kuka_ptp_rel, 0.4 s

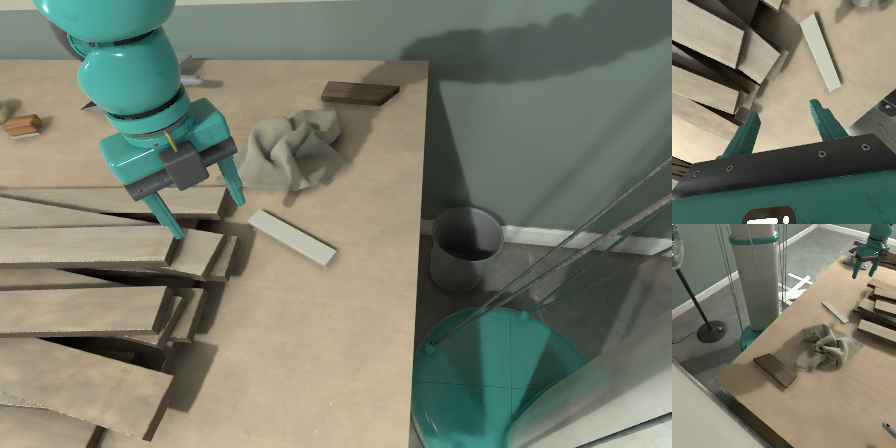R joints -87 26 12 6 6 -34 63, 349 461 1005, 0 2 -100, 3 -100 -2, 70. Torso joints 794. Camera 15 465 1318, 55 -29 -79, -56 -82 -9

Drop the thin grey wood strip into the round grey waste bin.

PTP_REL {A1 -9.45, A2 -6.23, A3 11.54, A4 7.29, A5 21.79, A6 -3.67, A7 -2.25}
